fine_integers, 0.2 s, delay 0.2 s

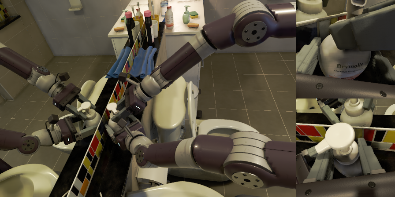R 743 -107 106, 78 23 -58, 28 -96 0, 42. L 745 -104 58, 68 -70 -23, -72 -70 0, 82. Camera 484 322 616, 21 -69 -69, -98 -17 -13
74330,-10670,10579,-26549,-3828,-13577,4249,74464,-10393,5831,19705,-8353,15690,8223

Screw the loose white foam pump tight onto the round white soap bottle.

74253,-10623,10080,-27671,-1148,-13846,3656,74354,-10438,5569,19839,-8377,15622,5328
